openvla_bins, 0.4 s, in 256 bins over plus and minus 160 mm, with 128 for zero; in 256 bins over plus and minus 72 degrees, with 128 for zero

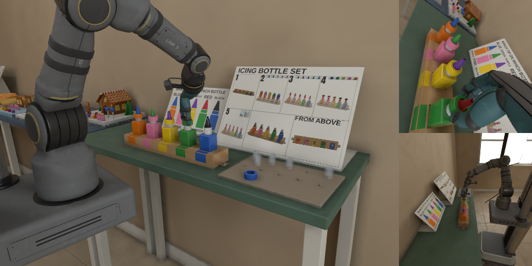R -38 -39 900, 4 96 27, -22 -25 94, 25, tips 13 20 105, 20 58 106, 6 59 105. Base. Camera 329, -4 -96 -28

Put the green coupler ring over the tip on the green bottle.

128 129 128 130 187 145 33 128 128 128 128 128 128 128 128 128 128 128 128
